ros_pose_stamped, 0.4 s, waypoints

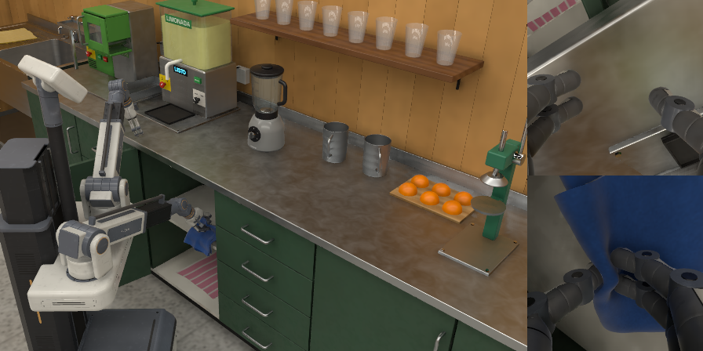R 424 433 549, 45 46 -77, -66 -41 -63, 3, tips 0 -15 146, 12 5 146, -12 5 145. L 109 641 954, 23 26 -94, -25 95 20, 52, tips 0 36 145, 12 -34 147, -12 -34 146. Camera 628 -1809 2073, 2 87 -49, 100 -2 1
right_pose: {position: {x: 0.4239, y: 0.4327, z: 0.5492}, orientation: {x: -0.833, y: 0.435, z: -0.096, w: 0.328}}
right_gripper: {position: 0.0025}
right_thumb: {thumb_x: 0.0000, thumb_y: -0.0147, thumb_z: 0.1458}
right_index: {index_x: 0.0115, index_y: 0.0048, index_z: 0.1463}
right_middle: {middle_x: -0.0115, middle_y: 0.0051, middle_z: 0.1454}
left_pose: {position: {x: 0.1090, y: 0.6412, z: 0.9535}, orientation: {x: -0.111, y: 0.978, z: 0.119, w: 0.130}}
left_gripper: {position: 0.0524}
left_thumb: {thumb_x: 0.0000, thumb_y: 0.0355, thumb_z: 0.1454}
left_index: {index_x: 0.0115, index_y: -0.0344, index_z: 0.1469}
left_middle: {middle_x: -0.0115, middle_y: -0.0336, middle_z: 0.1461}

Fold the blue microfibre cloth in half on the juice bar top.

right_pose: {position: {x: 0.4688, y: 0.4764, z: 0.5455}, orientation: {x: -0.831, y: 0.431, z: -0.106, w: 0.336}}
right_gripper: {position: 0.0000}
right_thumb: {thumb_x: 0.0000, thumb_y: 0.0088, thumb_z: 0.1334}
right_index: {index_x: 0.0115, index_y: -0.0128, index_z: 0.1370}
right_middle: {middle_x: -0.0115, middle_y: -0.0097, middle_z: 0.1384}
left_pose: {position: {x: 0.1090, y: 0.6413, z: 0.9536}, orientation: {x: -0.111, y: 0.978, z: 0.119, w: 0.130}}
left_gripper: {position: 0.0527}
left_thumb: {thumb_x: 0.0000, thumb_y: 0.0360, thumb_z: 0.1451}
left_index: {index_x: 0.0115, index_y: -0.0339, index_z: 0.1461}
left_middle: {middle_x: -0.0115, middle_y: -0.0339, middle_z: 0.1461}
